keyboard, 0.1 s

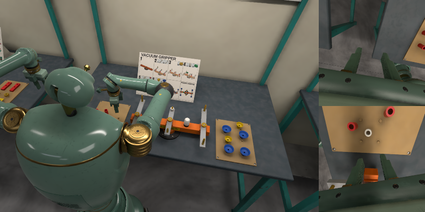R -229 888 827, 0 100 0, -10 0 100, 37. L -641 777 872, 0 100 0, 98 0 -18, 45. Base. Camera 1019, 2 72 69, 100 -3 0

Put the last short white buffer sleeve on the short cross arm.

R> a11 f16 s1 q1
